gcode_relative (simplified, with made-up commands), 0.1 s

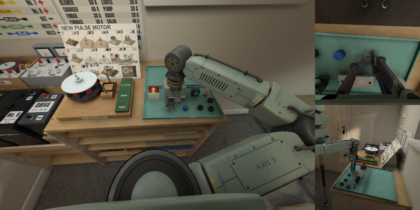R 565 -91 32, 0 0 -100, -3 100 0, 21. Base. Head -3 52. Camera 231 -4 467, 62 -4 -78, -6 -100 0

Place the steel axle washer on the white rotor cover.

G91 G1 X0.0 Y0.0 Z3.0 A0.0 B0.0 C0.0 S11.9
